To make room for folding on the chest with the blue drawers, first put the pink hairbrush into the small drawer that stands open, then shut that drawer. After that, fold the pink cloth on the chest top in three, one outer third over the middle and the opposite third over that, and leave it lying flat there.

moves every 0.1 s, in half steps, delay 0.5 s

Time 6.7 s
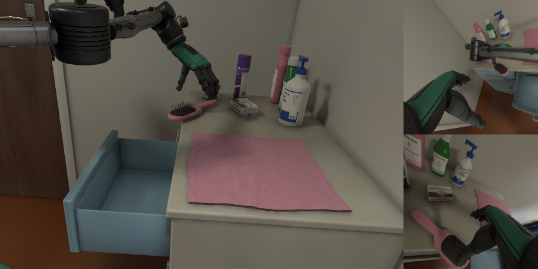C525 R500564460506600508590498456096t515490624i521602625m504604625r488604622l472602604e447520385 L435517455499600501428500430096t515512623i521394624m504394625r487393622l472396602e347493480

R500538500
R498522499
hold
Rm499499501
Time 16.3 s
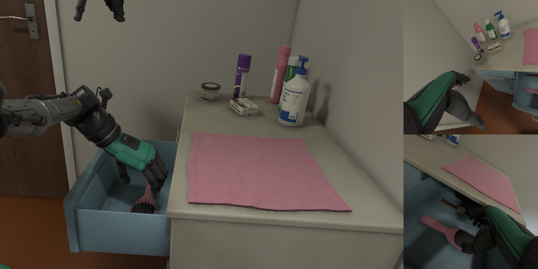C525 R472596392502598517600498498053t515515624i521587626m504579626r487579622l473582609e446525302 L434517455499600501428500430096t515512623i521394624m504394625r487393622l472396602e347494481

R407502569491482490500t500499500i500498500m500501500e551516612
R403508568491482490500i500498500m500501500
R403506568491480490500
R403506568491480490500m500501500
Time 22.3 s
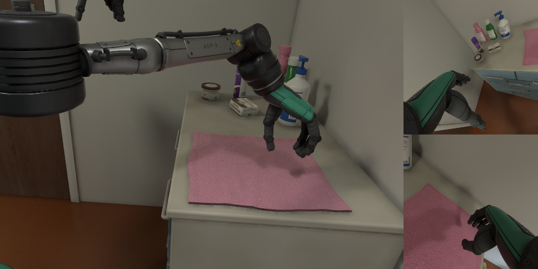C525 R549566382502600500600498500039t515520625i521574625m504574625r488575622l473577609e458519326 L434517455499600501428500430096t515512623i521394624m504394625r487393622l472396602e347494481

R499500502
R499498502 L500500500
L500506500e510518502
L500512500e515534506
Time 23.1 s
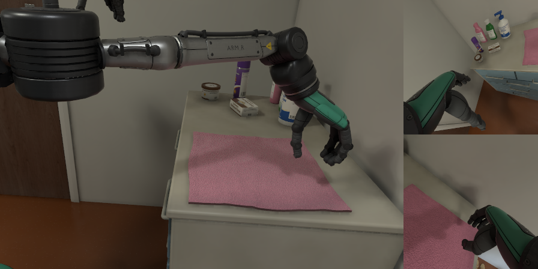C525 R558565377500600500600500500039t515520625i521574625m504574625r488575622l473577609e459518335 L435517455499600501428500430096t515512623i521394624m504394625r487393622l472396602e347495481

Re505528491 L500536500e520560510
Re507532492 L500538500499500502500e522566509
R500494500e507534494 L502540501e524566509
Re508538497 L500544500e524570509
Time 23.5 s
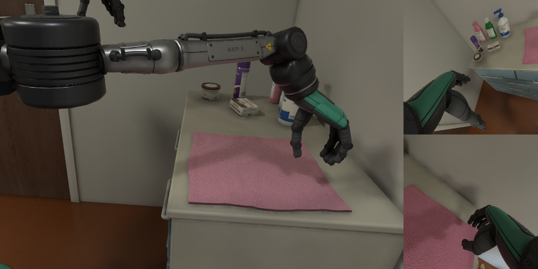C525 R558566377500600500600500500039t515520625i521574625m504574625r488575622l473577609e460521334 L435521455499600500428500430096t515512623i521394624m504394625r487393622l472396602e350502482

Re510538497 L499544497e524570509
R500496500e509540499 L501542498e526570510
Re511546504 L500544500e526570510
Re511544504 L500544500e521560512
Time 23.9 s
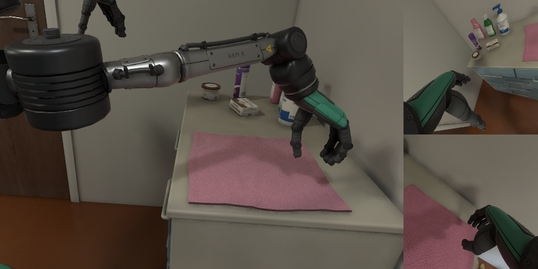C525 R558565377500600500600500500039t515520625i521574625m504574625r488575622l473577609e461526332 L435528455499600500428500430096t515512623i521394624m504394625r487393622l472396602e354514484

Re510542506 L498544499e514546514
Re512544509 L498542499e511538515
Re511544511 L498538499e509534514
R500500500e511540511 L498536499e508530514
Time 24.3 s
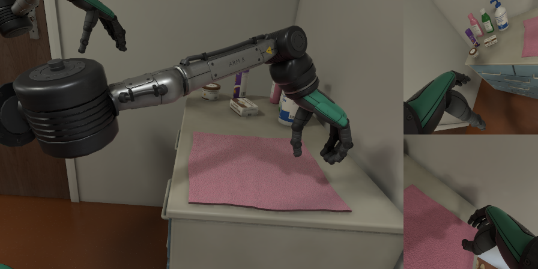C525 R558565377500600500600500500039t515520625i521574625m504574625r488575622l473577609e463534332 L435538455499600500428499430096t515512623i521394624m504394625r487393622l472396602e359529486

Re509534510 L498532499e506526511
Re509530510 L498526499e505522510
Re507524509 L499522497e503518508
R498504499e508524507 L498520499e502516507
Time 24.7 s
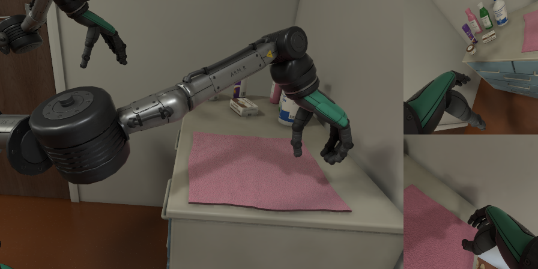C525 R558565377500600500600500500039t515520625i521574625m504574625r488575622l473577609e465543333 L435547456499600500428499430096t515512623i521394624m504394625r487393622l472396602e363539489

Re506518507 L498514499e502512505
R500506500
L498504499501500498500
R500498500
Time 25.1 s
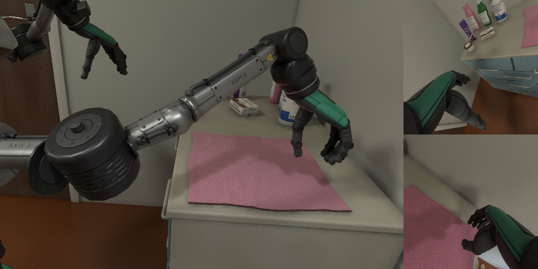C525 R559565377500600500600500500039t515520625i521574625m504574625r488575622l473577609e468551335 L435554455499600500428499430096t515512623i521394624m504394625r487393622l472396602e364545491

hold
R500502500
hold
hold
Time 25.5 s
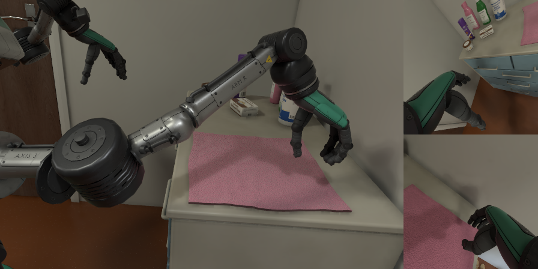C525 R558566377500600500600500500039t515520625i521574625m504574625r488575622l473577609e469555337 L435557455499600500428499430096t515512623i521394624m504394625r487393622l472396602e365548492

R510506502
R526514506500498500500
R538532508
R539548509
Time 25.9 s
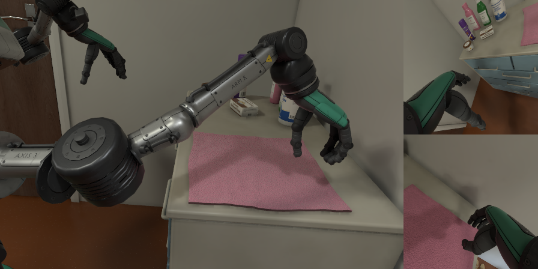C525 R558565377500600500600500500039t515520625i521574625m504574625r488575622l473577609e469554337 L434557455500600501428501430096t515512623i521394624m504394625r487393622l472396602e364548493

R532554506
R522554504
R512546502501500498500
R504536500
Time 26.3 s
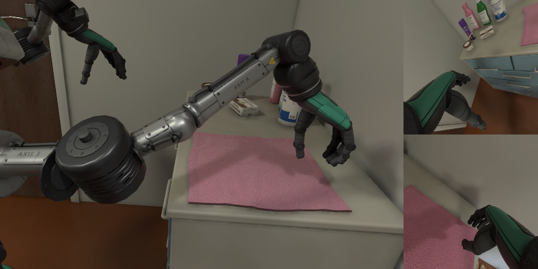C525 R561566377500600500600500500039t515520625i521574625m504574625r488575622l473577609e469554339 L434557455500600501428500430096t515512623i521394624m504394625r487393622l472396602e364548493

R500522500
R500510500
hold
Rt500499500
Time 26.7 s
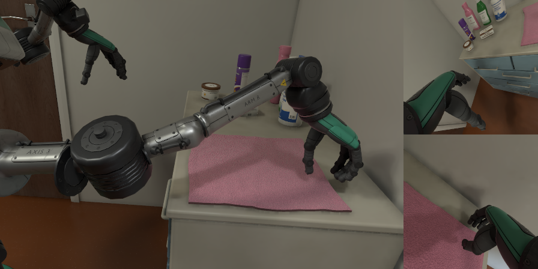C525 R568578379499600500600501501039t515520625i521574625m504574625r488575622l473577609e471558344 L435557455500600501428500430096t515512623i521394624m504394625r487393622l472396602e364548493

Rt500501500m500499500r500499500
R498504499t500505500i500495500m500495500r500495500l500495500
R494504498
R494504498i500495500m500495500r500495500l500495500
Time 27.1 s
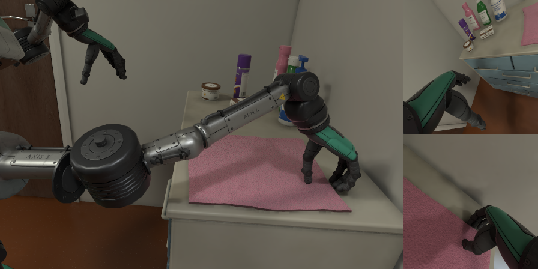C525 R568582379500600500600500501039t515520624i521574625m504574625r488575622l473577609e471559343 L434557455500600501428500430096t515512623i521394624m504394625r487393622l472396602e364548493

R494504498t500504500i500495500m500495500r500495500l500495500
R494504500t500504500i500495500m500495500r500495500l500495500
R494504498t500504500i500495500m500495500r500495500l500495500
R494504498t500504500i500495500m500495500r500494500l500495500
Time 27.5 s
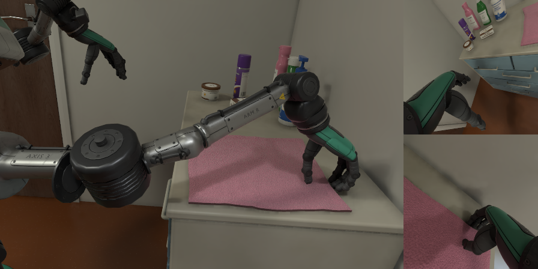C525 R568582379500600500600500501035t514522624i521572625m504572625r488572622l473575609e471559342 L434557455500600501428500430096t515512623i521394624m504394625r487393622l472396602e364548493

R494504498t500504500i500495500m500495500r500494500l500495500
R494504500t500504500i500495500m500495500r500494500l500495500
R494504500t500503500i500495500m500495500r500494500l500495500
R494504498t500503500i500494500m500495500r500494500l500495500
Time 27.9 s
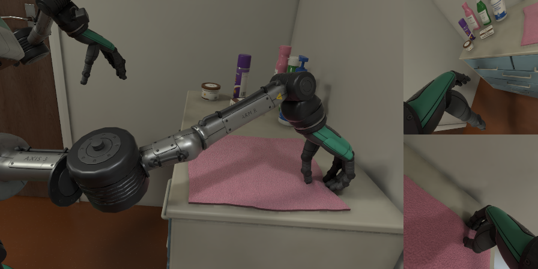C525 R567582379500600500600500501024t515527624i521566625m504566625r488566622l473568609e471559340 L434557455500600501428500430096t515512623i521394624m504394625r487393622l472396602e364548493

R494504498t500503501i500494500m500495500r500494500l500495500
R494504498t500503501i500494500m500495500r500494500l500495500
R494504500t500503501i500494500m500494500r500494500l500495500
Rt500505500i500493499m500494500r500494499l500495500
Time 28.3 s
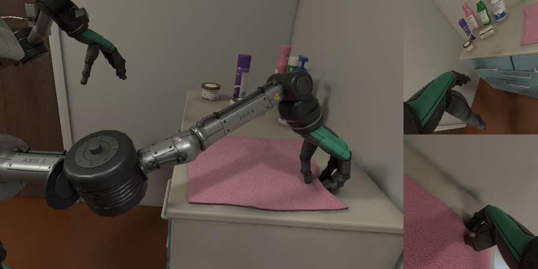C525 R565582379500600500600500501012t515532624i521559626m504559625r487558622l472562609e470560338 L434557455500600501428500430096t515512623i521394624m504394625r487393622l472396602e364548493

R496506499t500507500i500492498m500493500l500494500
R492500499t500505499i499495498m500496498
R484490498t502520493i498487495m501492496
R477482498t504534485i497479491m502488494
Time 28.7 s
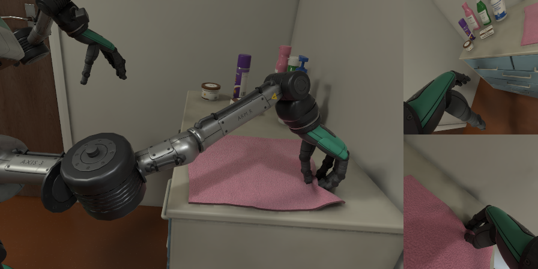C525 R564582379500600500600500501003t515536625i521555627m504554626r487551622l472555609e470560337 L434557455500600501428500430096t515512623i521394624m504394625r487393622l472396602e364548493

R473474498t506543478i497475488m502486493
R465474497
R459480495
R455486495t505542478
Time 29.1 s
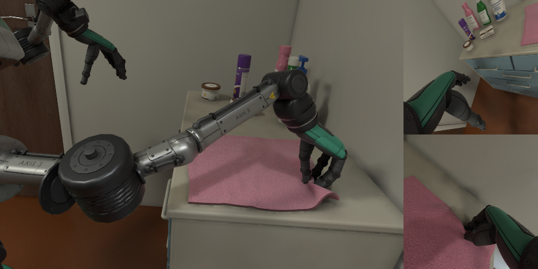C525 R563581379500600500600500501002t515535626i521552626m503551627r487547621l472550609e470560336 L434557455500600501428500430096t515512623i521394624m504394625r487393622l472396602e364548493

R452488497
R454496497
R456504496
R460514498
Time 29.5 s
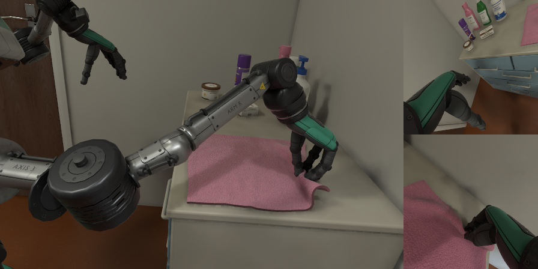C525 R555576378501600500600499501000t515537626i522552626m502549626r487547621l472549609e468561330 L434557455500600501428500430096t515512623i521394624m504394625r487393622l472396602e364548493

R464516499
R476514501
R489506500
hold
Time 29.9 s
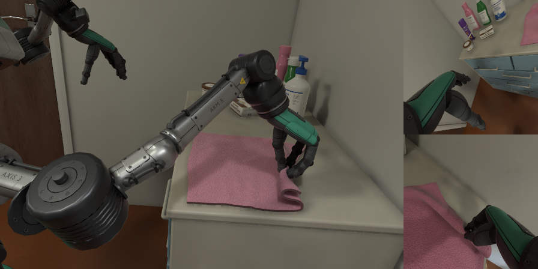C525 R547575378501600500600499501000t515537626i522552626m502549626r487547621l472549609e465562325 L434557455500600501428500430096t515512623i521394624m504394625r487393622l472396602e364548493

hold
Rt505541478i497476488m504488493r500501501
Rt503527487i498488494m503497496r499508502l498507501
Rt501500497i499507499m501513500r499521502l498516501
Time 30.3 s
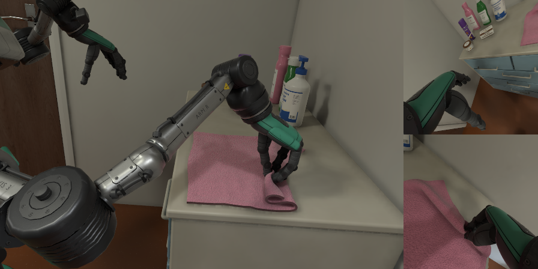C525 R541578378501600500600499501000t515537626i522552626m502549626r487547621l472549609e463564320 L435557455500600501428500430096t515512623i521394624m504394625r487393622l472396602e364548493

Rt500483499i500520499m502521499r500524500l500523500
Rt500479500i500520499m501522500r500521500l501517500
Rt500479500i500518499m502515499r501510498
Rt500492500i500507500m501507500r501504499l501506499
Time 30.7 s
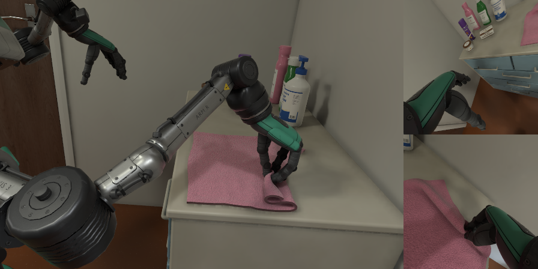C525 R541578378500600500600500501000t515538625i521553626m501550626r487549622l472550610e463564320 L435557455500600501428500430096t515512623i521394624m504394625r487393622l472396602e364548493

Rt500499500i500501500m500501500
hold
hold
hold
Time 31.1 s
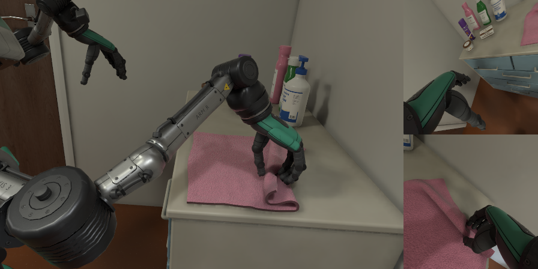C525 R541578378500600500600500501033t515523624i521571625m503571626r487573623l471572610e463564320 L435557455500600501428500430096t515512623i521394624m504394625r487393622l472396602e364548493

hold
R498498499
R496498499
R490498498
R476498495
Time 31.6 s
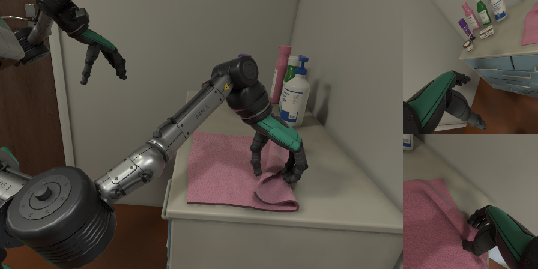C525 R541578378500600500600500501040t515519624i521575625m504574625r488574622l472576609e463564320 L435557455500600501428500430096t515512623i521394624m504394625r487393622l472396602e364548493

R464498493
R458498492
R460492493
R464478493
R475460499
R500446517499496502500
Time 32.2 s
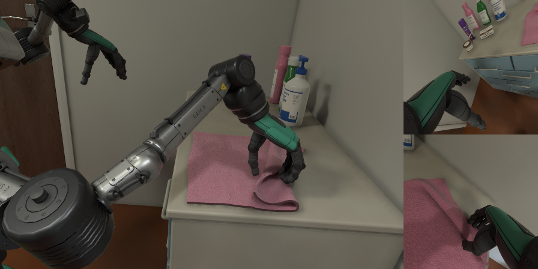C525 R538578377500600500600500501040t515519624i521575625m504574625r488574622l472576609e461564317 L435557455500600501428500430096t515512623i521394624m504394625r487393622l472396602e364548493

R526446538500490500500
R553470561500484500500e536472568 L500500500e502500501
R572494575498482499500e535472576 Le500498500
R580504582498482499500e533474586
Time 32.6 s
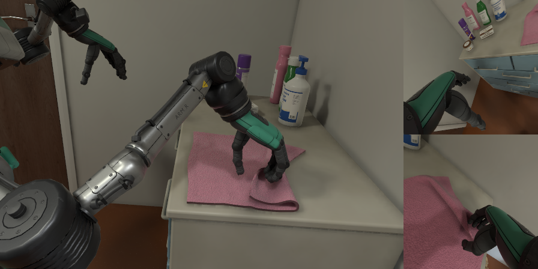C525 R530575376500600500600500501040t515519624i521575625m504574625r488574622l472576609e459564314 L435557455500600501428500430096t515512623i521394624m504394625r487393622l472396602e364548493

R579506584501480498500
R578506581501480498500
R577508579501482496500
R563512565501486496500
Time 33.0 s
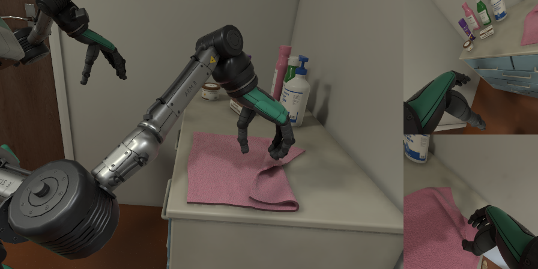C525 R535567383500600500600500507040t515519624i521575625m504574625r488574622l472576609e464561323 L434557455500600501428500430096t515512623i521394624m504394625r487393622l472396602e364548493

R550514549501490496500
R542512540501492496500
R536524533501492498500
R532546523
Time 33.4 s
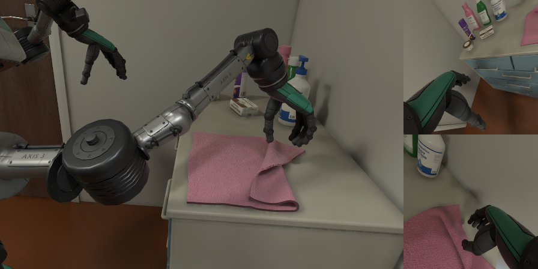C525 R551568399499600499598501521040t515519624i521575625m504574625r488575622l472576609e471555343 L435557455500600501428501430096t515512623i521394624m504394625r487393622l472396602e364547493

R524558511
R516552504
R507534498
hold
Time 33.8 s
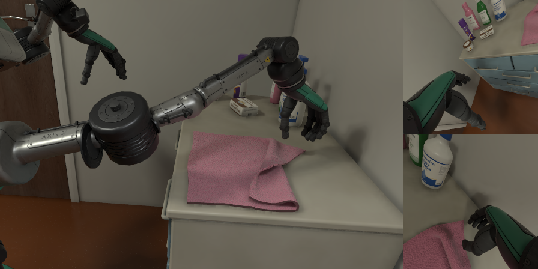C525 R562570411499600500596501529040t515519624i521575625m504574625r488575622l472576609e471552364 L435557455500600501428500430096t515512623i521394624m504394625r487393622l472396602e364547493

R500506500
R502506501
hold
R501504498t501504501i500495500m500495500r500495500l500494500
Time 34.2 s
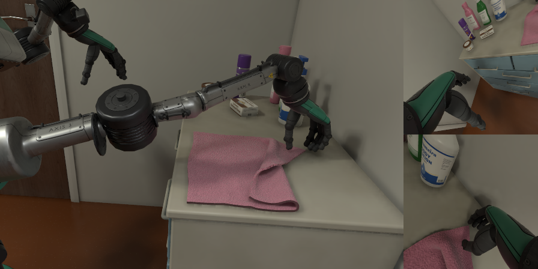C525 R567580414499600500595501532040t515519624i521575625m504574625r488575622l472576609e470554374 L435557455500600501428500430096t515512623i521394624m504394625r487393622l472396602e364547493

R498504499
R494506498t501504500m500495500r500495500
R495506496t501506500i500495500m500495500r500495500l501495500
R495506496t501505500m500495500r500495500l501495500
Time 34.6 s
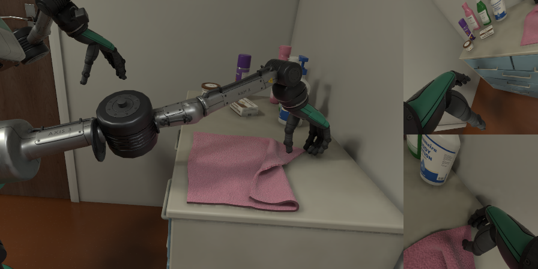C525 R567582414500600500595500531039t514520624i521575625m504574625r488575622l472576609e470555372 L434557455500600501428500430096t515512623i521394624m504394625r487393622l472396602e364547493

R497506497i500495500m500494500r500495500l500495500
R496506499t500505500i500495500m500494500r500495500l500495500
R497506497t501505500i500495500m500494500r500495500l500495500
R495506496t501505500i500495500m500494500r500495500l500495500
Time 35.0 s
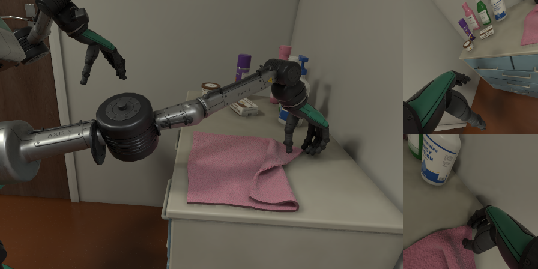C525 R566581414500600500595500532032t514523625i521570625m504569625r488570622l472571609e471556369 L434557455500600501428500430096t515512623i521394624m504394625r487393622l472396602e364547493

R495506496t501505500i500495500m500494500r500495500l500495500
R497506497t501505500i500495500m500494500r500495500l500495500
R496506499t500505500i500495500m500494500r500495500l500495500
R494506498t500505500i500495500m500494500r500495500l500495500e501498481
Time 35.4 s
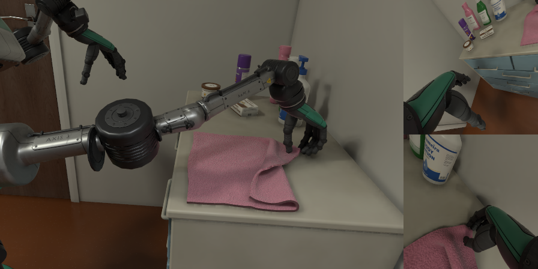C525 R565582414500600500595500532021t514528624i521565625m504563626r488564622l472565609e472557365 L434557455500600501428500430096t515512623i521394624m504394625r487393622l472396602e364547493

R495506496t501506500i500494500m500494500r500495500l500495500
R497506497t501506500i500494500m500494499r500495500l500495500
R497506497t500506500i500492499r500495500l500495500
R496498500500504500500t501503499m501496498r500495500
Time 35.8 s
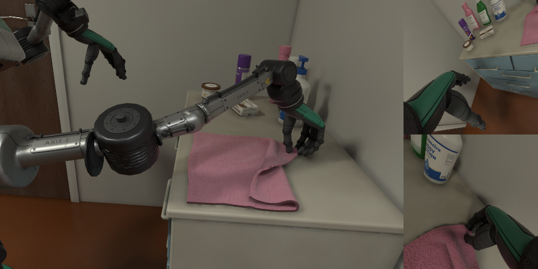C525 R564582413500600500595500531009t515533625i521559625m504556626r488558622l472559609e472558362 L434557455500600501428500430096t515512623i521394624m504394625r487393622l472396602e364547493

R492478505499510497500t502517494i499488496m501492496
R487458510500514494500t504531486i497481492m502489494
R484446513500518494500t505542478i497476489m502486493
R482446512502520494500m501487493
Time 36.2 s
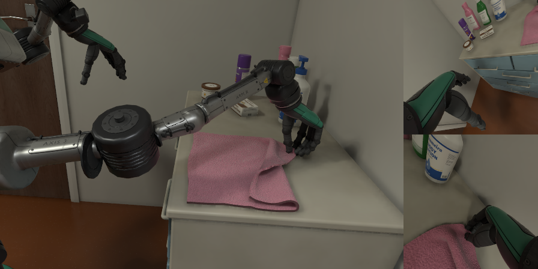C525 R563581413500600500595500531001t514537625i521555627m503551627r488552622l472553609e472558360 L434557455500600501428500430096t515512623i521394624m504394625r487393622l472396602e365548493

R478448517502520494500i492479490
R470460516500520494500i495476489 L500500500
R457480518498522493500
R449496517499522491500
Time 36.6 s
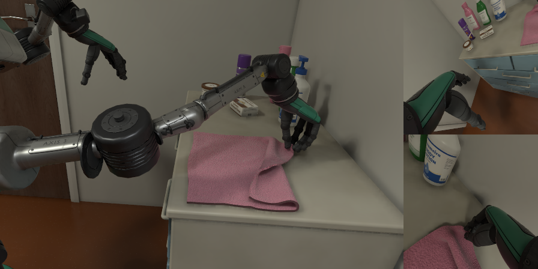C525 R561577414502600500597498526000t515538625i524552626m504549626r488547622l472549609e472556359 L435557455500600501428500430096t515512623i521394624m504394625r487393622l472396602e365548493

R444504517501522492500t506539478
R445510515500520494500
R446516511500518494500e501504481
R451524509498516493500e500506483
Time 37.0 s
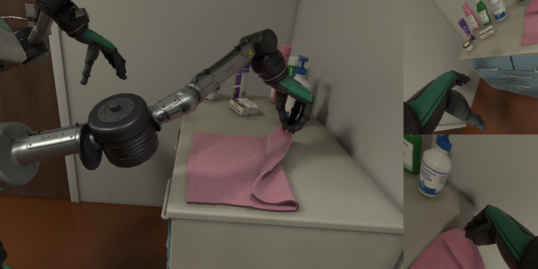C525 R557567417507600501599493512000t514540625i522553626m504549626r488547622l472549609e471553360 L435557455500600501428500430096t515512623i521394624m504394625r487393622l472396602e364548493

R460530504498514493500e501508485
R466536504498510495500e501510487
R470536501500508496500
R476528501500506496500
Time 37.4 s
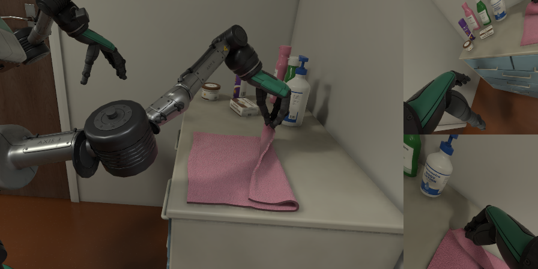C525 R547567421513599499599487496000t514540625i523552626m505549627r488547622l472549609e472554355 L435557455500600501428500430096t515512623i521394624m504394625r487393622l472396602e365548493

R487516499
hold
R500500500499500502500
hold
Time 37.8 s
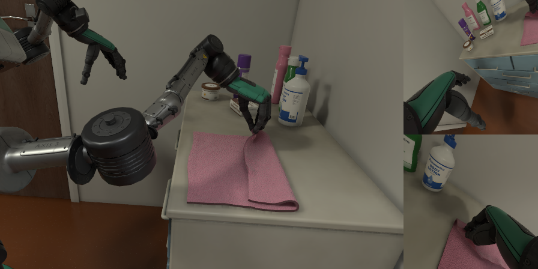C525 R537574422520598497597480486000t514540625i523552626m505549627r488547622l472549609e472556350 L435557455500600501428500430096t515512623i521394624m504394625r487393622l472396602e364547493

hold
Rt505536481i496479490m500489493r499502500l500501500
Rt503516492i498494497m499503498r499508500l498508501
Rt502491499i499513500m500518500r499525502l499519501
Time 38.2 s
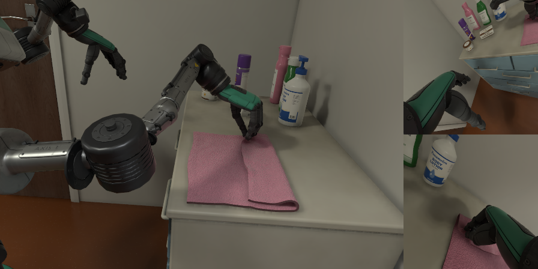C525 R535577422521598497596478484000t514540625i523552626m505549627r488547622l472549609e472557350 L435557455500600501428500430096t515512623i521394624m504394625r487393622l472396602e364547493

Rt502478500i499519500m501520500r500524500l501525500
Rt502474501i498519499m502517499r501518500l502519499
Rt500482501i499514499m501512499r501508498
Rt500494500i499505499m500506499l501504499
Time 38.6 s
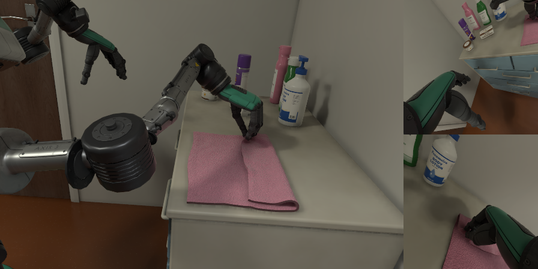C525 R535577422521598496596479484000t514541625i523553626m503550627r487548622l472550609e472557350 L435557455500600501428500430096t515512623i521394624m504394625r487393622l472396602e364547493

Rt500501500l500502500
Ri500499500r500501500
hold
hold
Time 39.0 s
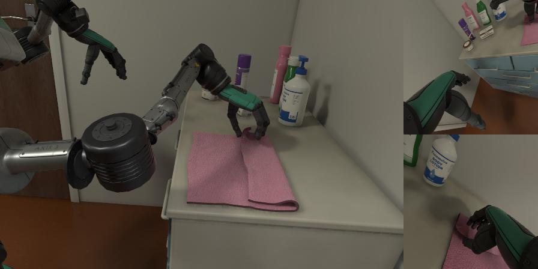C525 R535577422521598496596479484035t515521624i521572626m504570625r487572622l472574610e472557350 L435557455500600501428500430096t515512623i521394624m504394625r487393622l472396602e364547493

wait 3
R498498499
R496498500
R488498504
R475498510
R465498514
R459498516
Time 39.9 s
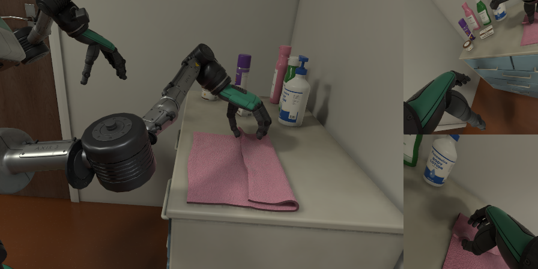C525 R535577422521598496596479484040t516519624i521574625m504575625r488575621l472577609e472557350 L435557455500600501428500430096t515512623i521394624m504394625r487393622l472396602e364547493

R461490517
R466474515
R470458499
R471450470500496504500
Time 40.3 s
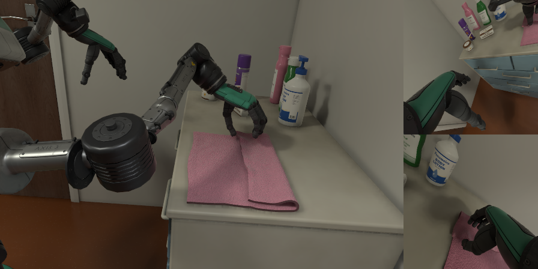C525 R532577423521598496596479484040t516519624i521574625m504575625r488575621l472577609e472557350 L435557455500600501428500430096t515512623i521394624m504394625r487393622l472396602e364547493

R469456436500494506500e491488441
R464478409501492509500
R459496394501490509500
R460506388500490511500
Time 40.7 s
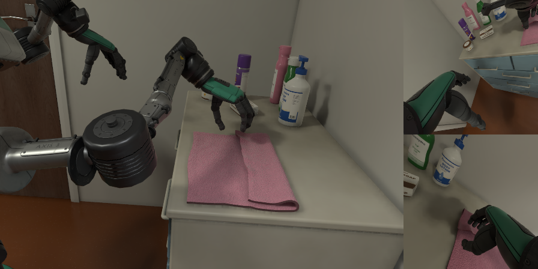C525 R524574427521598496596479484040t516519624i521574625m504575625r488575621l472577609e472556352 L435557455500600501428500430096t515512623i521394624m504394625r487393622l472396602e364547493

R459506390500490511500
R459506390500490511500
R461508391500488511500
R464512394500490511500
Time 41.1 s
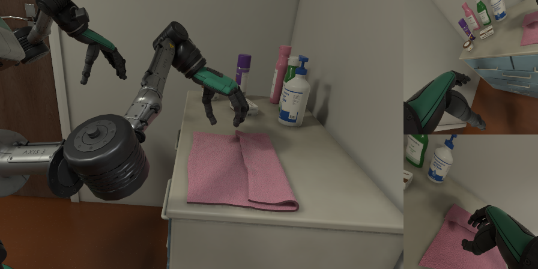C525 R516567410516599498598484489040t516520624i521574625m504575625r488575621l472577609e469556335 L434557455500600501428500430096t515512623i521394624m504394625r487393622l472396602e364547493

R476528413499492508500
R495550451e460530453
R508560484499498504500e478522474
R509554499e488514487
